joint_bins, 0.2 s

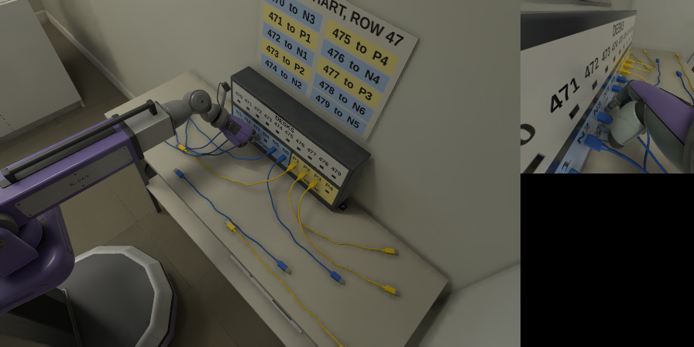R joints -10 89 84 -39 -58 110, 760 35 79, 56 19 -80, 27 -96 -4, 9, tips 13 27 121, 15 69 123, 7 33 77, -8 29 69, -17 31 61. Torso joints 542. Base. Camera 379 -552 873, 33 46 -82, 85 -52 5

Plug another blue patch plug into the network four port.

128 133 121 129 123 126 14 129 133 127 128 124 127 128 129 131 128 129 130 128 129 131 128 128 128 128
